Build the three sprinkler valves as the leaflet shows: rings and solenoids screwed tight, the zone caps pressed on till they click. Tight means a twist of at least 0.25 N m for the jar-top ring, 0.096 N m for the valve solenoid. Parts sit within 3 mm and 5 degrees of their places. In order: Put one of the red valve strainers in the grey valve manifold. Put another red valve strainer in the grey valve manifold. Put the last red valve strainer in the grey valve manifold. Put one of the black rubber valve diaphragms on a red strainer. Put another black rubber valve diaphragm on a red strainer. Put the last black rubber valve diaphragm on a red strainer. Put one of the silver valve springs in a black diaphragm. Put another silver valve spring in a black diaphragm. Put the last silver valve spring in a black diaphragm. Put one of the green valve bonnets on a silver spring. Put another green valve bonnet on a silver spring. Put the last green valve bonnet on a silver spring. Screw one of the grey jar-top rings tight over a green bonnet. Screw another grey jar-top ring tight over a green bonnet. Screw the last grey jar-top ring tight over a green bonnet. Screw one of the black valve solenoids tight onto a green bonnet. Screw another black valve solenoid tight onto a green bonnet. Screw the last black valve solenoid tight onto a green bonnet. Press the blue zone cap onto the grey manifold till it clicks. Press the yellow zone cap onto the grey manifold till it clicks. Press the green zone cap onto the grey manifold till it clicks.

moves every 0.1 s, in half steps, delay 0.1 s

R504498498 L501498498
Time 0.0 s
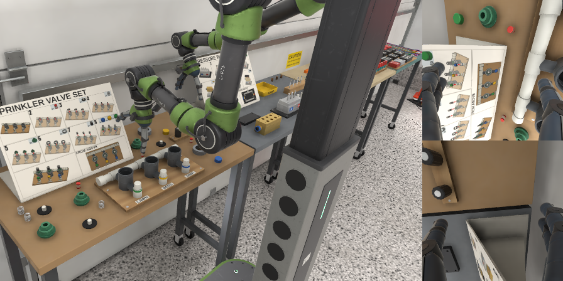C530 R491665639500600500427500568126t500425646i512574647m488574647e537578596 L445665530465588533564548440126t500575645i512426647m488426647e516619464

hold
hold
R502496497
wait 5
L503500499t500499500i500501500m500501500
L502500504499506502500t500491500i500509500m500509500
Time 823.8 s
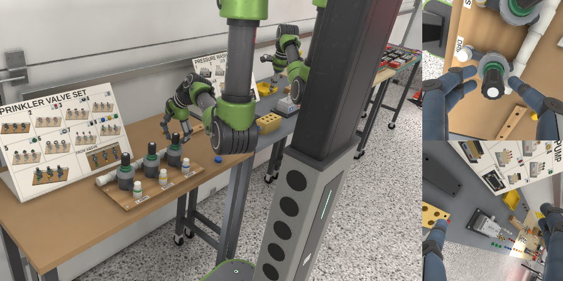C530 R582634644492571570492429570126t500425646i512574647m488574647e594610536 L484668534501600499408501539043t500531645i512470647m488470647e524608444

L499498502501360503500
L500498500499372502500
L501498498497390501500
L501498498497414501500
L502498497498438499500
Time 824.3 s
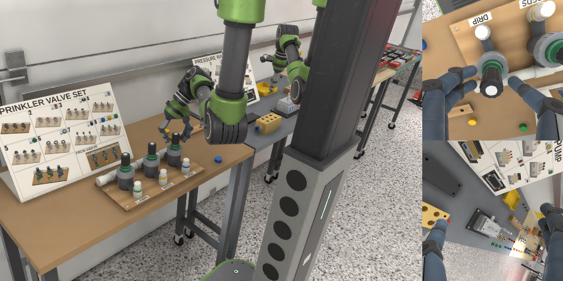C530 R582634644492571570492430571126t500425646i512574647m488574647e594610536 L483668535500600500412500453043t500531645i512470647m488470647e520610458

L502498497498462499500
hold
hold
hold
hold
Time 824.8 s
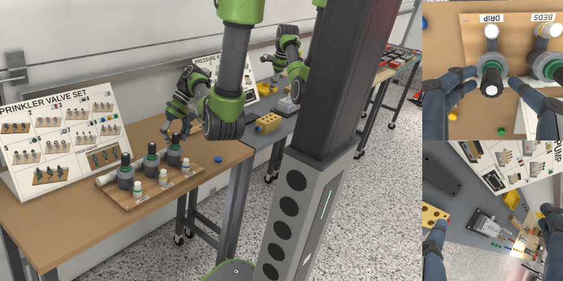C530 R582634644492571570492429570126t500425646i512574647m488574647e594610536 L484668535501600499425500434043t500531645i512470647m488470647e518610463

Lt500497501i500505500m500505500
Lt500489501i500513500m500512500
L501500498t500488500
Lt500497499i500503499m500503499
Lt500493497i500506498m500506498
Lt500491497i500507498m500508498
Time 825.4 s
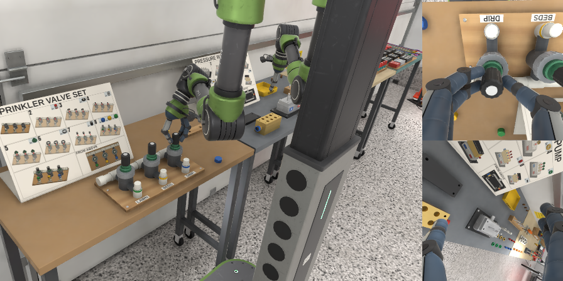C530 R582634644492571570492429571126t500425646i512574647m488574647e594610536 L484668535501600499425500434025t500522645i512480646m488480646e518610463

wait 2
L501500498502502501500
L501500498500514500500
L502500497500528500500
L501500498500550500500
L501498498500570500500
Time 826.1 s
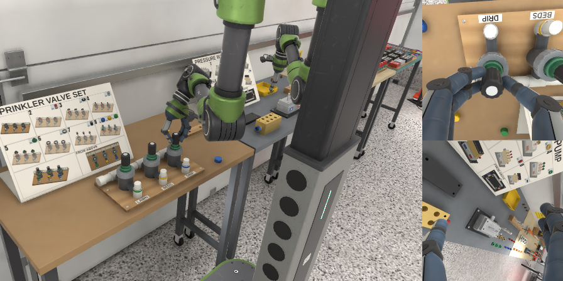C530 R582634644492571570492429570126t500425646i512574647m488574647e594610536 L484668535501600499421500439021t500520645i512482646m488482646e519610462

L501498498502588501500
L502498497502602501500
L502498497502610501500
L502498497502616501500
L502498497502616501500
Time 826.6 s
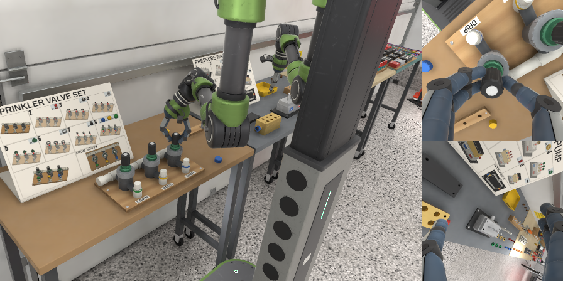C530 R582634644492571570492429571126t500425646i512574647m488574647e594610536 L484668535501600499400501495021t500520645i512483646m488482646e521609452

L502498497502612501500
L500498496502604501500
L500498496502592501500
L500498496502572501500
L499498497502552501500
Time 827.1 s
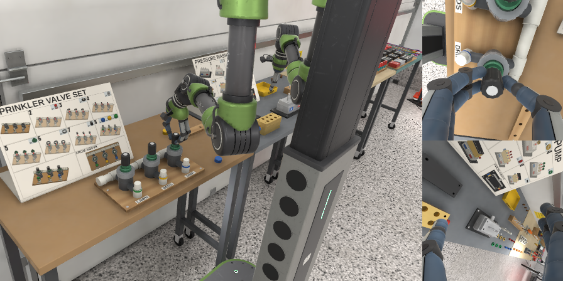C530 R582634644492571570492429571126t500425646i512574647m488574647e594610536 L484668535500600499429501570021t500521645i512483646m488483646e526607442

L499500497502532501500
hold
hold
hold
hold
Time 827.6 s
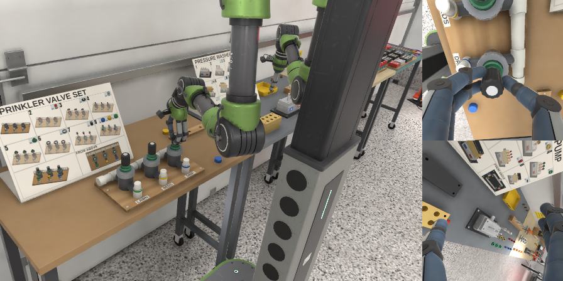C530 R582634644492571570492429571126t500425646i512574647m488574647e594610536 L484668535499600499443500582021t500521645i512483646m488482646e527607441

hold
Lt500496499i500502499m500503499
Lt500501500i500501500m500501500
Lt500502500i500499500m500499500
Lt500503500i500497500m500497500
Lt500503500i500496500m500496500
Lt500507500i500491500m500490500
Lt500507500i500490500m500490500
Lm500493500
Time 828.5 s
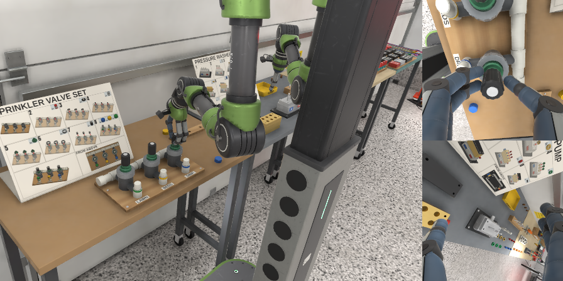C530 R582634644492571570492429570126t500425646i512574647m488574647e594610536 L483668535499600499443500582031t500526645i512478646m488477647e527607441

hold
hold
L501498498500492500500
L501498498500476500500
L503498499500450500500
